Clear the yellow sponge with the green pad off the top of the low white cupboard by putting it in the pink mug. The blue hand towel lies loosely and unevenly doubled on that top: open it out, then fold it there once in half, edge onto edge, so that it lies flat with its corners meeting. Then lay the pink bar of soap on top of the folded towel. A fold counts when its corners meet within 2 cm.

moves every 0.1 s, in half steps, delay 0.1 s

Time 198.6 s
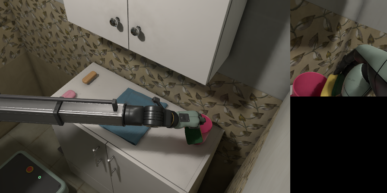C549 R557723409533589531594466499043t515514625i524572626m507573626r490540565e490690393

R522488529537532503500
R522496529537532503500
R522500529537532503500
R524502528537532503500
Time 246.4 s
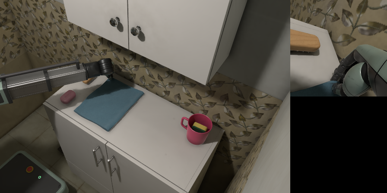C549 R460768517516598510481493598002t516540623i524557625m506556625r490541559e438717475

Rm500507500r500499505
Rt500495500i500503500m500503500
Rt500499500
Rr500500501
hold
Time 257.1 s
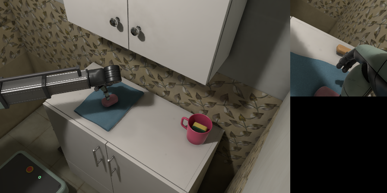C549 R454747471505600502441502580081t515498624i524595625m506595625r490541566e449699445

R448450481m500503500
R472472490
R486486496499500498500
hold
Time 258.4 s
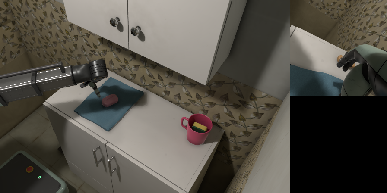C549 R445739468510599503441503581088t515495624i524598625m507598625r490541566e435690441

done
